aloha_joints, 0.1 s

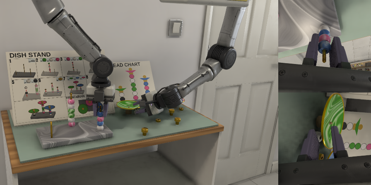R joints 5 -2 -102 68 -63 -63 12, 154 171 870, 77 44 -46, 40 24 89, 26. L joints 16 76 -110 119 -5 -43 69, 33 394 921, 0 0 -100, -50 -87 0, 24. Torso joints 775. Base. Camera -898 745 1304, 84 -46 -29, -46 -88 5
[0.276, 1.322, -1.914, 2.076, -0.092, -0.743, 1.202, 0.25, 0.094, -0.031, -1.784, 1.179, -1.099, -1.099, 0.201, 0.28, 0.775, 0.000, 0.000, 0.000]

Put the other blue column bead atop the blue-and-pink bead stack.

[0.273, 1.321, -1.914, 2.077, -0.095, -0.745, 1.204, 0.42, 0.094, -0.028, -1.784, 1.182, -1.101, -1.096, 0.209, 0.00, 0.775, 0.000, 0.000, 0.000]
